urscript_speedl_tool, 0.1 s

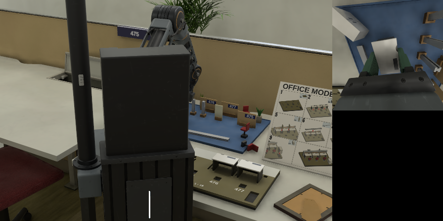R 55 741 1783, -25 96 11, 40 0 91, 47. Base. Camera 812, 0 39 92, 100 0 0

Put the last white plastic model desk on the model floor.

speedl(in_tool([0.007, -0.025, -0.085, 0.00, 0.00, 0.00]), a=5)
rq_move(153)
set_base([0.000, 0.000, 0.00])
